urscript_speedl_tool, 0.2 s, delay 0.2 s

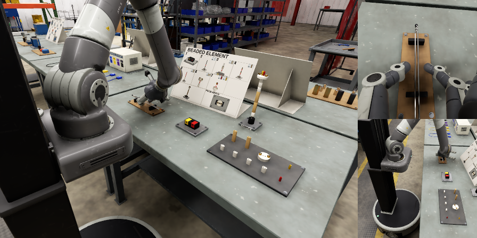R -155 468 995, -46 70 54, 74 -5 68, 28, tips 0 -27 176, 30 125 157, 0 24 178, -30 121 160. Camera 504, 1 50 87, 100 -2 0

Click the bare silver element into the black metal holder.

speedl(in_tool([0.002, 0.000, 0.000, 0.00, 0.00, 0.00]), a=5)
rq_move(229)
set_thumb([0.000, 0.009, 0.000])
set_index([0.000, 0.000, 0.000])
set_middle([0.000, -0.009, 0.000])
set_ring([0.000, 0.000, 0.000])
